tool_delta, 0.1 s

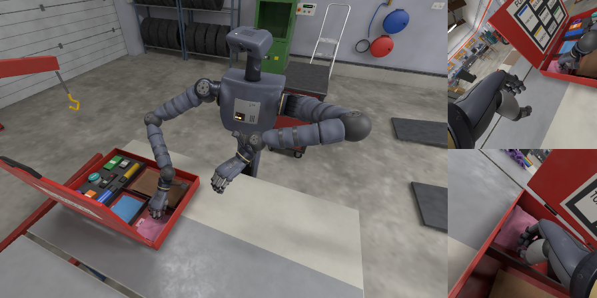R -305 962 561, -4 99 -10, -39 -10 -92, 7, tips 15 39 122, 21 59 124, 4 61 124, -12 59 121, -28 61 110. L -2 664 523, -15 98 -10, 83 18 52, 39, tips 15 -20 124, 21 -74 125, 4 -74 126, -13 -74 122, -27 -77 109. Base. Camera 982, 1 67 74, 100 -1 0

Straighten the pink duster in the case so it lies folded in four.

R500501502500500500493t501509497i500494498m500498499r500498500l500498500 L500500500500500500501t500500500i500500500m500500500r500500500l500500500 B500500500
